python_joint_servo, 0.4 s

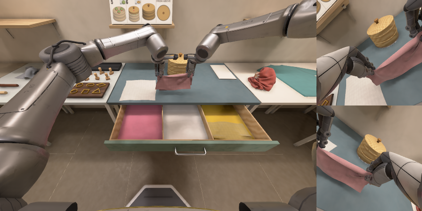R joints 111 55 -117 80 -90 41 -127, 755 -200 946, 4 0 -100, 100 -1 4, 0, tips 18 47 133, 25 61 136, 6 60 134, -11 55 131. L joints 91 32 -70 70 -119 74 -121, 756 -16 946, 4 0 -100, -100 1 -4, 0, tips 18 -48 135, 28 -57 136, 6 -57 136, -11 -51 131. Torso joints 604. Base. Head 0 46. Camera 138 -2 1303, 69 0 -72, 0 -100 0
right.servo_j([1.937, 0.962, -2.038, 1.404, -1.563, 0.708, -2.214])
right.gripper.move(0.000)
right.move_thumb(0.018, 0.047, 0.133)
right.move_index(0.025, 0.061, 0.136)
right.move_middle(0.006, 0.060, 0.134)
right.move_ring(-0.011, 0.055, 0.131)
left.servo_j([1.592, 0.555, -1.217, 1.218, -2.085, 1.284, -2.105])
left.gripper.move(0.000)
left.move_thumb(0.018, -0.048, 0.135)
left.move_index(0.028, -0.057, 0.136)
left.move_middle(0.006, -0.057, 0.136)
left.move_ring(-0.011, -0.051, 0.131)
torso.move(0.604)
base.move(0.000, 0.000, 0.000)
head.move(0.000, 0.800)

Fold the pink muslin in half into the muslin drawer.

right.servo_j([2.026, 0.959, -2.056, 1.584, -1.684, 0.749, -1.979])
right.move_thumb(0.021, 0.072, 0.120)
right.move_index(0.021, 0.041, 0.127)
right.move_middle(0.006, 0.054, 0.131)
left.servo_j([1.591, 0.697, -1.218, 1.465, -2.078, 1.348, -1.998])
left.move_thumb(0.022, -0.081, 0.119)
left.move_index(0.020, -0.037, 0.128)
left.move_middle(0.006, -0.046, 0.131)
left.move_ring(-0.011, -0.052, 0.131)
